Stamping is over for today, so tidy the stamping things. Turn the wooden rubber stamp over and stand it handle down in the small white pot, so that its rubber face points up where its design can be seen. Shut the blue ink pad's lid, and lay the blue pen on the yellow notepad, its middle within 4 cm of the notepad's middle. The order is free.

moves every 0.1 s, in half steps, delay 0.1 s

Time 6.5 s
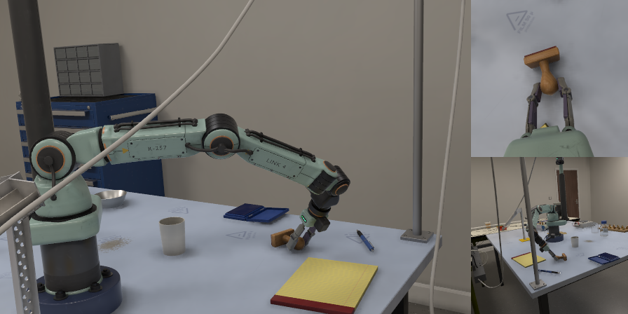C511 R529608538467581549584501555030e491537490

hold
hold
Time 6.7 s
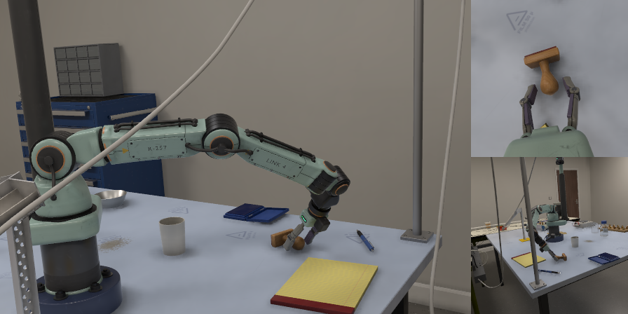C511 R529608538467581549584501555050e491537490

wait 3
R494482510482498486536
R488466519463498474500
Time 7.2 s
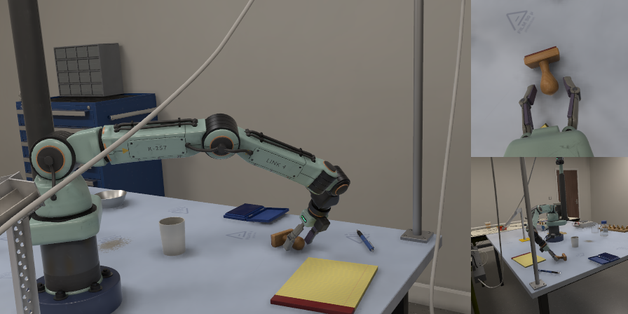C511 R529608538467581549584501555050e491537490

R479454530446498463500
R476458533438500457500
